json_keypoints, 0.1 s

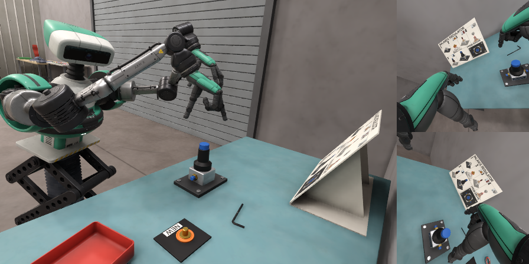R 675 -104 232, 0 0 -100, 94 34 0, 72, tips 15 -12 123, 16 105 124, 6 43 77, -10 39 70, -22 38 61. L 598 118 296, 0 0 -100, -100 0 0, 96, tips 15 12 123, 21 -106 124, 4 -106 125, -13 -107 122, -28 -104 102. Camera 849 -761 399, -27 91 -31, 95 31 7
{"right": {"points": [675.4, -104.4, 351.8, 632.2, -119.8, 231.9, 718.2, -88.3, 231.8], "thumb": [15.1, -12.3, 123.0], "index": [15.5, 105.4, 123.8], "middle": [6.3, 43.2, 76.6], "ring": [-10.3, 39.4, 70.0], "little": [-21.7, 38.3, 61.4]}, "left": {"points": [597.8, 117.9, 416.3, 539.7, 117.9, 296.3, 655.7, 117.9, 296.2], "thumb": [15.1, 12.0, 123.1], "index": [21.1, -105.7, 124.2], "middle": [4.0, -106.2, 125.3], "ring": [-12.6, -106.9, 121.5], "little": [-28.1, -104.4, 102.2]}}

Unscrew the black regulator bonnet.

{"right": {"points": [675.4, -104.3, 351.8, 632.0, -119.9, 231.9, 718.3, -88.2, 231.8], "thumb": [14.9, -12.0, 123.1], "index": [15.4, 105.6, 124.0], "middle": [5.7, 44.0, 79.3], "ring": [-10.3, 39.5, 68.4], "little": [-20.7, 38.3, 63.1]}, "left": {"points": [597.9, 117.7, 416.1, 539.9, 117.8, 296.2, 655.9, 117.8, 296.1]}}
